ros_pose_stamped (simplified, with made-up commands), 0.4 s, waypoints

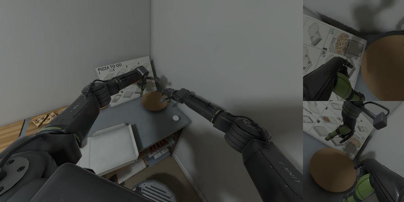R 645 110 903, 19 15 -97, 76 60 24, 58, tips 15 -3 125, 15 96 125, 6 44 74, -10 40 66, -22 39 60. L 665 302 907, -23 16 -96, -96 -22 19, 57, tips 15 2 125, 15 -96 125, 6 -44 74, -10 -40 66, -21 -39 60. Base. Head 19 46. Camera 100 29 1446, 66 23 -72, 33 -95 0
right_pose: {position: {x: 0.6445, y: 0.1098, z: 0.9033}, orientation: {x: 0.433, y: 0.893, z: 0.108, w: 0.054}}
right_gripper: {position: 0.0575}
right_thumb: {thumb_x: 0.0150, thumb_y: -0.0026, thumb_z: 0.1245}
right_index: {index_x: 0.0150, index_y: 0.0962, index_z: 0.1255}
right_middle: {middle_x: 0.0063, middle_y: 0.0437, middle_z: 0.0743}
right_ring: {ring_x: -0.0098, ring_y: 0.0401, ring_z: 0.0664}
right_little: {little_x: -0.0216, little_y: 0.0392, little_z: 0.0597}
left_pose: {position: {x: 0.6655, y: 0.3016, z: 0.9066}, orientation: {x: 0.770, y: -0.623, z: -0.139, w: 0.009}}
left_gripper: {position: 0.0567}
left_thumb: {thumb_x: 0.0153, thumb_y: 0.0020, thumb_z: 0.1248}
left_index: {index_x: 0.0148, index_y: -0.0956, index_z: 0.1253}
left_middle: {middle_x: 0.0061, middle_y: -0.0437, middle_z: 0.0741}
left_ring: {ring_x: -0.0097, ring_y: -0.0404, ring_z: 0.0664}
left_little: {little_x: -0.0215, little_y: -0.0392, little_z: 0.0596}
base: {forward: 0.0000, left: 0.0000, turn_left: 0.000}
head: {pan: 0.333, tilt: 0.796}

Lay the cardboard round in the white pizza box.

right_pose: {position: {x: 0.6526, y: 0.1147, z: 0.8636}, orientation: {x: 0.433, y: 0.893, z: 0.110, w: 0.056}}
right_gripper: {position: 0.0573}
right_thumb: {thumb_x: 0.0156, thumb_y: -0.0026, thumb_z: 0.1244}
right_index: {index_x: 0.0156, index_y: 0.0960, index_z: 0.1256}
right_middle: {middle_x: 0.0062, middle_y: 0.0428, middle_z: 0.0743}
right_ring: {ring_x: -0.0098, ring_y: 0.0405, ring_z: 0.0662}
right_little: {little_x: -0.0213, little_y: 0.0392, little_z: 0.0593}
left_pose: {position: {x: 0.6740, y: 0.2976, z: 0.8600}, orientation: {x: 0.771, y: -0.622, z: -0.135, w: 0.004}}
left_gripper: {position: 0.0569}
left_thumb: {thumb_x: 0.0152, thumb_y: 0.0020, thumb_z: 0.1248}
left_index: {index_x: 0.0152, index_y: -0.0959, index_z: 0.1254}
left_middle: {middle_x: 0.0061, middle_y: -0.0437, middle_z: 0.0742}
left_ring: {ring_x: -0.0097, ring_y: -0.0407, ring_z: 0.0655}
left_little: {little_x: -0.0214, little_y: -0.0392, little_z: 0.0597}
head: {pan: 0.331, tilt: 0.797}
